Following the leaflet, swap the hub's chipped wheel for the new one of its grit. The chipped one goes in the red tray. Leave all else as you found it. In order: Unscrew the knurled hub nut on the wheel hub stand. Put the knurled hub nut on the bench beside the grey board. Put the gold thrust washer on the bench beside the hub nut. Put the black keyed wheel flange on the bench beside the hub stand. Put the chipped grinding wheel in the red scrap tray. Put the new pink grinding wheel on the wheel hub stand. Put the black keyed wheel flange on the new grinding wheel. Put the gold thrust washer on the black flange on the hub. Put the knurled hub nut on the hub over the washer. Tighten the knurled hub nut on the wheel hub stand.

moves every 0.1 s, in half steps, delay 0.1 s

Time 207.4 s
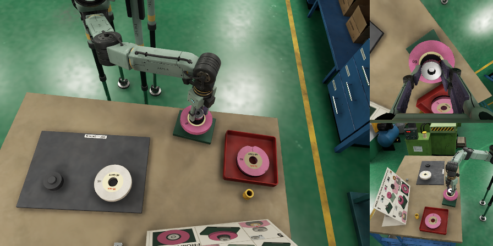C561 R530712376500600499576500565044e451674414

R501500502500530500500
R501500502503530501500
R499500503503530501500
R499500503500532500500
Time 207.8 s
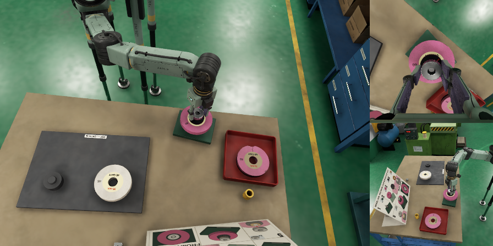C561 R530712377500600500588500548044e452674415

R501500502500532500500
R500500500500532500500
R500500500500528500500e501492504
R499500498500518500500
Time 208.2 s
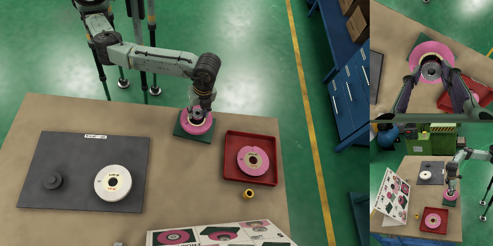C561 R530712377500600500595500531044e452674415

hold
R501500497
hold
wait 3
R501500497499512498500
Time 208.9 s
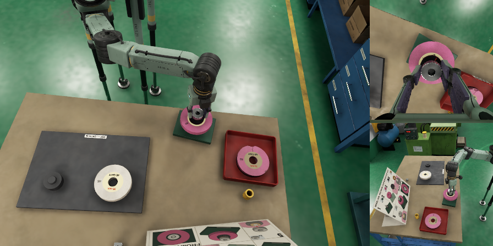C561 R530712377500600501597500526044e452673415

R501500497499522498500
R500500496498528501500
R500500496498530501500
R501500497498532501500
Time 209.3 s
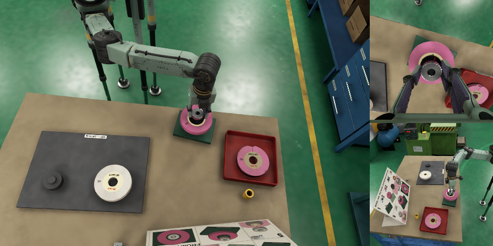C561 R530712377500600500599500510044e452673415

R499500498500530500500
R500500500500530500500
R500500500500528500500
R501500502500516500500
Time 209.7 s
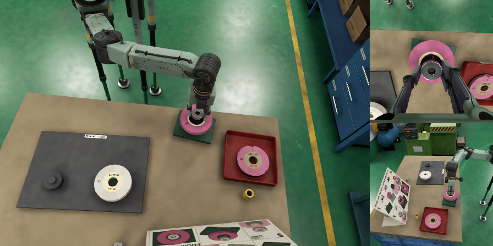C561 R530712377500600500600500491045e452673415

R501500502500508500500
hold
hold
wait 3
R501500502500510500500
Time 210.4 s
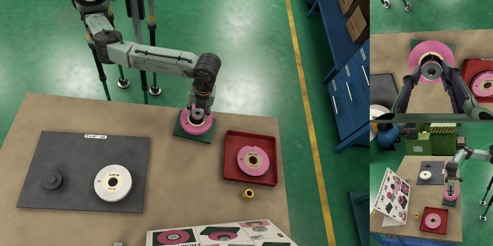C561 R530712377500600500599500488044e452673415

R501500502500516500500e497492503
hold
R500500500500506500500
hold
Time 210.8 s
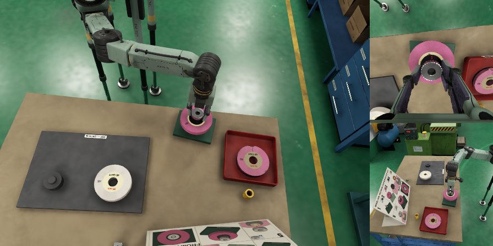C561 R530712377500600500598500482044e451672415

hold
R500498500500510500500
R500498500500516500500
R500498500500514500500
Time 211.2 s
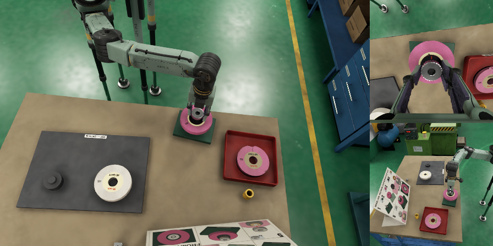C561 R530712377500600500597500477044e451672415

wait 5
R499498498
hold
hold
R499498498500510500500
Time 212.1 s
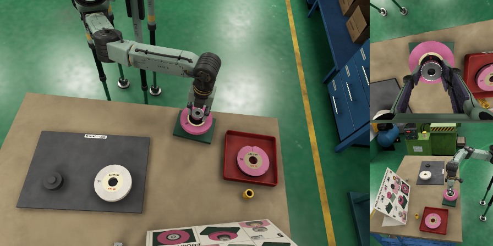C561 R530712377500600500597500474044e451672415

R499498498500516500500
hold
R499498498500506500500
hold
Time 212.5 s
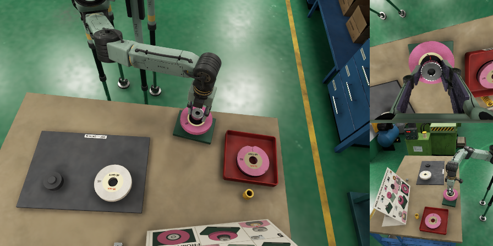C561 R530712377500600500595500469044e452672416

hold
R497498499498510501500
R497498497498516501500
R497498497500514500500
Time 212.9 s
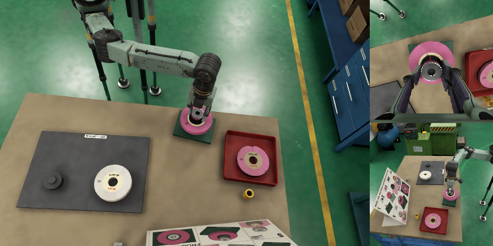C561 R531712377500600500594500465044e452672416

hold
hold
R497498497498504501522
hold
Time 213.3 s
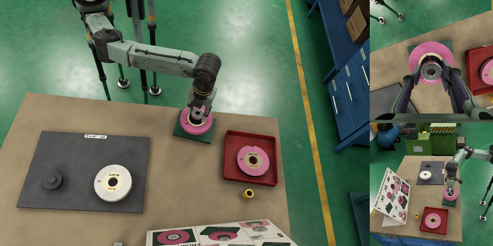C561 R531712377500600501592500462044e451672415

hold
hold
hold
hold
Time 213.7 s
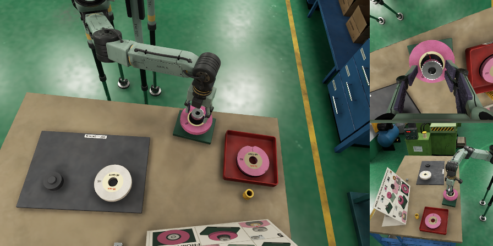C561 R530712377500600500592500460066e451672415

R500500500500500500514
R500496500
R500490500
R500480500
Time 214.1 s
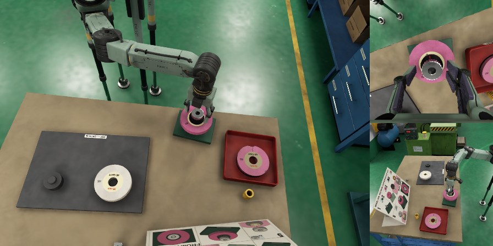C561 R530711377500600500592500460075e452671416

R500470500
R500460500
R497454503
R492456518e494472511
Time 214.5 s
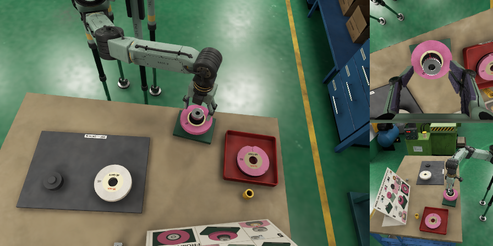C561 R530704377500600500592500460080e454669418

R485462534e474468506
R478470547
R475480557
R473486562
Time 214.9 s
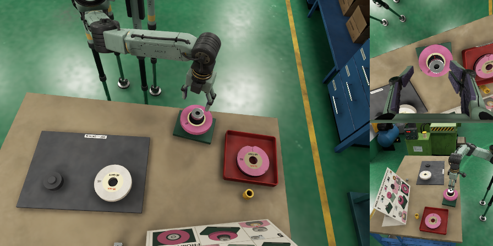C561 R527697384500600500592500460080e446663418

R473488562e453494490
R475486557e458500491
R478488547
R479490540
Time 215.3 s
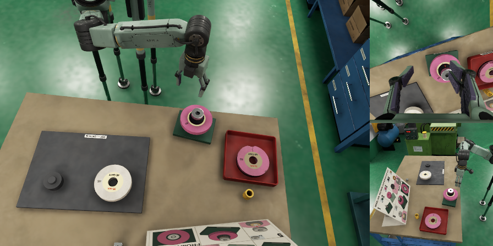C561 R521694397500600499592499460080e437661417

R483492533e481500496
R489494521e491512493
R494496513e496516491
R498498505
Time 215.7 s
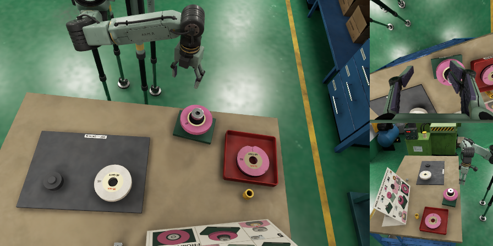C561 R518693403500600500592500460080e434662415

hold
hold
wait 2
R500502500
R501502502
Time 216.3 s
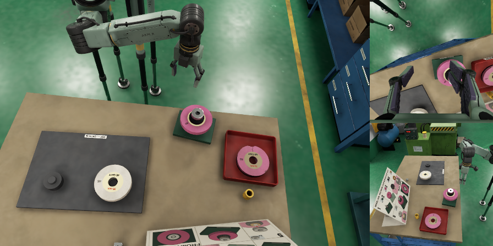C561 R518693403500600500592500460080e434662415

hold
hold
hold
hold
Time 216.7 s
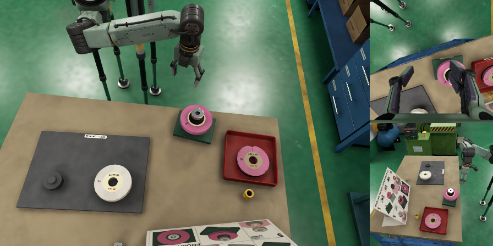C561 R518693403500600500592500460080e434662415

hold
hold
hold
hold
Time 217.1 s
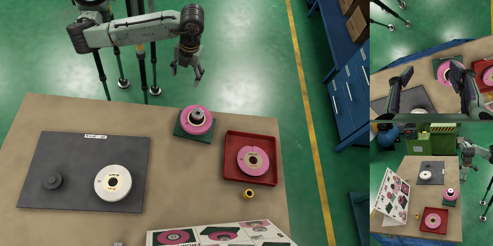C561 R518693403500600500592500460080e434662415

hold
hold
hold
hold
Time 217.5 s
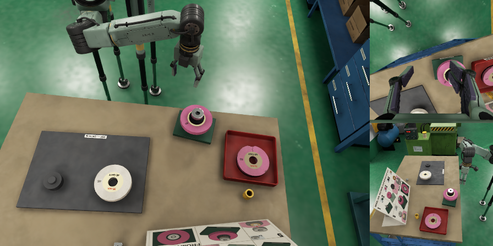C561 R518693403500600500592500460080e434662415

done
